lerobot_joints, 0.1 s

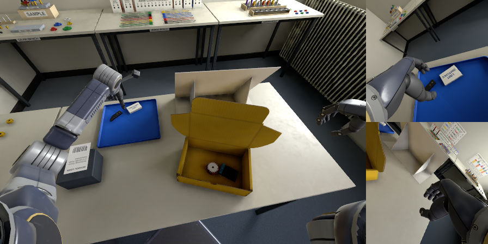R joints 102 88 -83 89 115 -64 -43, 411 -477 1051, 8 4 -100, 90 42 9, 32, tips 15 23 124, 21 70 125, 4 70 125, -12 71 122, -27 73 109. L joints 37 61 -63 71 22 -82 56, 640 299 941, -1 0 -100, -83 -56 1, 60, tips 15 -9 125, 24 -84 126, 7 -84 126, -10 -40 66, -22 -39 60. Torso joints 605. Base. Head 0 52. Camera 109 -1 1460, 62 0 -79, 0 -100 0
{"right_j1.pos": 101.6, "right_j2.pos": 87.7, "right_j3.pos": -83.0, "right_j4.pos": 89.3, "right_j5.pos": 114.7, "right_j6.pos": -64.0, "right_j7.pos": -42.6, "right_grip.pos": 33, "right_thumb_x.pos": 15.1, "right_thumb_y.pos": 23.4, "right_thumb_z.pos": 124.3, "right_index_x.pos": 21.3, "right_index_y.pos": 70.0, "right_index_z.pos": 125.2, "right_middle_x.pos": 3.9, "right_middle_y.pos": 70.4, "right_middle_z.pos": 125.5, "right_ring_x.pos": -12.4, "right_ring_y.pos": 70.6, "right_ring_z.pos": 121.7, "right_little_x.pos": -27.1, "right_little_y.pos": 72.6, "right_little_z.pos": 109.0, "left_j1.pos": 36.5, "left_j2.pos": 60.9, "left_j3.pos": -62.8, "left_j4.pos": 71.3, "left_j5.pos": 22.3, "left_j6.pos": -82.4, "left_j7.pos": 55.8, "left_grip.pos": 63, "left_thumb_x.pos": 14.8, "left_thumb_y.pos": -8.7, "left_thumb_z.pos": 124.6, "left_index_x.pos": 23.5, "left_index_y.pos": -84.2, "left_index_z.pos": 125.9, "left_middle_x.pos": 6.6, "left_middle_y.pos": -83.8, "left_middle_z.pos": 125.6, "left_ring_x.pos": -9.9, "left_ring_y.pos": -40.0, "left_ring_z.pos": 65.6, "left_little_x.pos": -21.6, "left_little_y.pos": -39.1, "left_little_z.pos": 59.5, "t1.pos": 605.1, "forward.pos": 0.0, "left.pos": 0.0, "turn_left.pos": 0.0, "pan.pos": 0.1, "tilt.pos": 51.6}

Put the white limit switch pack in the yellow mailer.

{"right_j1.pos": 101.9, "right_j2.pos": 87.7, "right_j3.pos": -82.9, "right_j4.pos": 89.5, "right_j5.pos": 114.7, "right_j6.pos": -64.0, "right_j7.pos": -42.6, "right_grip.pos": 33, "right_thumb_x.pos": 15.0, "right_thumb_y.pos": 23.5, "right_thumb_z.pos": 124.3, "right_index_x.pos": 21.4, "right_index_y.pos": 70.1, "right_index_z.pos": 125.2, "right_middle_x.pos": 3.9, "right_middle_y.pos": 70.1, "right_middle_z.pos": 125.5, "right_ring_x.pos": -12.4, "right_ring_y.pos": 69.8, "right_ring_z.pos": 121.7, "right_little_x.pos": -27.1, "right_little_y.pos": 71.9, "right_little_z.pos": 109.0, "left_j1.pos": 34.3, "left_j2.pos": 61.0, "left_j3.pos": -62.9, "left_j4.pos": 69.0, "left_j5.pos": 20.1, "left_j6.pos": -82.0, "left_j7.pos": 59.6, "left_grip.pos": 63, "left_thumb_x.pos": 14.9, "left_thumb_y.pos": -8.8, "left_thumb_z.pos": 124.5, "left_index_x.pos": 23.5, "left_index_y.pos": -84.1, "left_index_z.pos": 125.9, "left_middle_x.pos": 6.5, "left_middle_y.pos": -84.0, "left_middle_z.pos": 125.6, "left_ring_x.pos": -9.9, "left_ring_y.pos": -40.0, "left_ring_z.pos": 65.8, "left_little_x.pos": -21.4, "left_little_y.pos": -39.4, "left_little_z.pos": 59.4, "t1.pos": 605.3, "forward.pos": 0.0, "left.pos": -0.1, "turn_left.pos": 0.0, "pan.pos": 0.2, "tilt.pos": 51.5}
